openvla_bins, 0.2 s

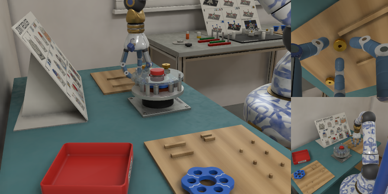R -29 -85 1119, 3 93 36, -77 -21 60, 40, tips 0 -28 147, 24 14 146, -24 14 147. Base. Camera 361, -3 -93 -36

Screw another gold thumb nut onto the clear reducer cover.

128 136 131 129 144 135 72 128 128 128 128 128 128 128 128 128 128 128 128
